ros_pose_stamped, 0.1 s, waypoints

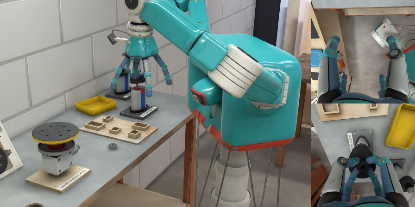R 231 -531 177, 0 0 -100, -6 -100 0, 24, tips 0 -18 123, 19 0 122, 0 20 122, -19 0 122. L 417 276 418, 0 0 -100, 0 -100 0, 126, tips 0 73 123, 73 0 123, 0 -73 123, -73 0 123. Base. Camera 701 1379 801, -26 -90 -36, -96 28 1
right_pose: {position: {x: 0.2305, y: -0.5311, z: 0.1772}, orientation: {x: -1.000, y: 0.030, z: 0.001, w: 0.001}}
right_gripper: {position: 0.0242}
right_thumb: {thumb_x: 0.0000, thumb_y: -0.0178, thumb_z: 0.1227}
right_index: {index_x: 0.0187, index_y: 0.0000, index_z: 0.1221}
right_middle: {middle_x: 0.0000, middle_y: 0.0198, middle_z: 0.1224}
right_ring: {ring_x: -0.0190, ring_y: 0.0000, ring_z: 0.1223}
left_pose: {position: {x: 0.4173, y: 0.2759, z: 0.4183}, orientation: {x: 1.000, y: 0.000, z: -0.001, w: 0.000}}
left_gripper: {position: 0.1261}
left_thumb: {thumb_x: 0.0000, thumb_y: 0.0727, thumb_z: 0.1231}
left_index: {index_x: 0.0728, index_y: 0.0000, index_z: 0.1231}
left_middle: {middle_x: 0.0000, middle_y: -0.0728, middle_z: 0.1231}
left_ring: {ring_x: -0.0728, ring_y: 0.0000, ring_z: 0.1231}
base: {forward: 0.0000, left: 0.0000, turn_left: 0.000}

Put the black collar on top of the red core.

right_pose: {position: {x: 0.2311, y: -0.5310, z: 0.1696}, orientation: {x: -1.000, y: 0.014, z: 0.002, w: 0.005}}
right_gripper: {position: 0.0095}
right_thumb: {thumb_x: 0.0000, thumb_y: 0.0101, thumb_z: 0.1042}
right_index: {index_x: -0.0163, index_y: 0.0000, index_z: 0.0961}
right_middle: {middle_x: 0.0000, middle_y: -0.0165, middle_z: 0.0952}
right_ring: {ring_x: 0.0168, ring_y: 0.0000, ring_z: 0.0953}
left_pose: {position: {x: 0.4168, y: 0.2759, z: 0.4191}, orientation: {x: 1.000, y: 0.000, z: 0.000, w: 0.000}}
base: {forward: 0.0005, left: 0.0000, turn_left: -0.001}
